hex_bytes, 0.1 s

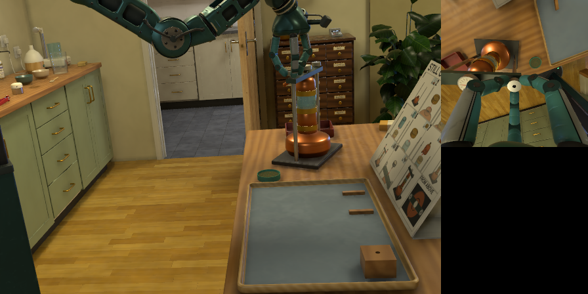R 167 223 1298, 0 100 0, -86 0 -51, 23, tips 0 -20 153, 17 10 152, -18 10 152. Base. Camera 484, -3 30 95, 100 9 0

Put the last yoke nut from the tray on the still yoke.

8008008007FF7FF6D3D228007EE7FC800800800800800800800800800
